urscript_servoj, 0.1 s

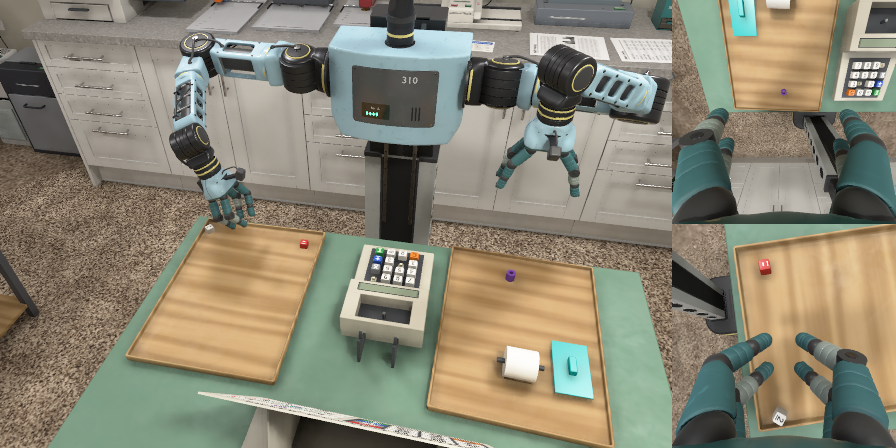R joints 80 102 -94 124 108 -66 21, 339 -330 86, 5 42 -90, 99 -11 0, 23, tips 19 -20 131, 19 20 131, -19 20 131, -19 -20 131. L joints 102 77 -70 120 -70 116 -42, 357 312 301, 0 0 -100, 0 -100 0, 112, tips 19 66 131, 19 -66 131, -19 -66 131, -19 66 131. Torso joints 725. Base. Camera 1225 159 909, -73 -20 -66, -24 97 -4
servoj([1.3916, 1.7776, -1.6404, 2.1576, 1.8826, -1.1520, 0.3692]) # right
rq_move(202) # right
set_thumb([0.019, -0.020, 0.131]) # right
set_index([0.019, 0.020, 0.131]) # right
set_middle([-0.019, 0.020, 0.131]) # right
set_ring([-0.019, -0.020, 0.131]) # right
servoj([1.7874, 1.3361, -1.2263, 2.0895, -1.2244, 2.0174, -0.7283]) # left
rq_move(0) # left
set_thumb([0.019, 0.066, 0.131]) # left
set_index([0.019, -0.066, 0.131]) # left
set_middle([-0.019, -0.066, 0.131]) # left
set_ring([-0.019, 0.066, 0.131]) # left
set_torso([0.725])
set_base([0.000, 0.000, 0.0000])

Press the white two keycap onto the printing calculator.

servoj([1.4140, 1.8931, -1.6907, 2.1131, 1.8838, -1.1122, 0.4075]) # right
set_index([0.019, 0.019, 0.131]) # right
set_middle([-0.019, 0.020, 0.130]) # right
set_ring([-0.019, -0.019, 0.131]) # right
servoj([1.7965, 1.3397, -1.2423, 2.0931, -1.2267, 2.0100, -0.7308]) # left
set_torso([0.726])
set_base([0.000, 0.000, -0.0001])
